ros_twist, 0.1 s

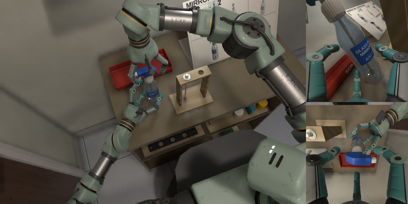R 506 124 248, 0 0 -100, 49 87 0, 92, tips 0 -54 147, 47 27 147, -47 27 147. L 513 139 87, 68 -74 0, -74 -68 0, 97, tips 0 58 147, 48 -28 147, -48 -27 147. Base. Camera 83 176 883, 42 -5 -90, -32 -94 -10

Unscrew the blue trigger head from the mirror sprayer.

right_twist: {linear: {x: 0.004, y: 0.006, z: -0.075}, angular: {x: 0.00, y: 0.00, z: 0.00}}
right_gripper: {position: 0.092}
right_thumb: {thumb_x: 0.000, thumb_y: 0.000, thumb_z: 0.000}
right_index: {index_x: 0.000, index_y: 0.000, index_z: 0.000}
right_middle: {middle_x: 0.000, middle_y: 0.000, middle_z: 0.000}
left_twist: {linear: {x: -0.002, y: -0.003, z: -0.001}, angular: {x: 0.00, y: 0.00, z: 0.00}}
left_gripper: {position: 0.089}
left_thumb: {thumb_x: 0.000, thumb_y: -0.016, thumb_z: 0.000}
left_index: {index_x: -0.010, index_y: 0.015, index_z: 0.000}
left_middle: {middle_x: 0.011, middle_y: 0.007, middle_z: 0.000}
cmd_vel: {linear: {x: 0.000, y: 0.000}, angular: {z: 0.00}}
